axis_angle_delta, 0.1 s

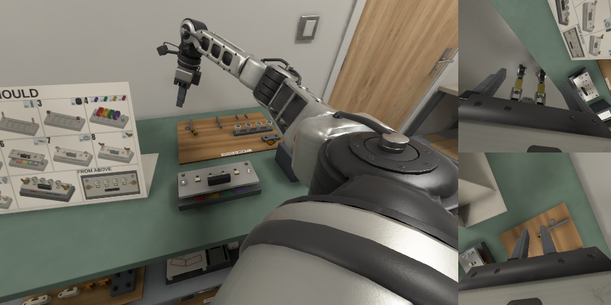R 573 -436 153, 27 21 -94, 60 -80 0, 24. L 435 41 305, 0 0 -100, 0 -100 0, 110. Base. Head -53 40. Camera 91 -68 407, 46 -62 -64, -80 -60 0

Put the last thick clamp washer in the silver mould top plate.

right position: 2.4 -2.1 -2.2; rotation: 0.16 -0.32 -0.93 8.6
left position: 0.0 0.0 0.0
base: 0.0 0.0 0.0
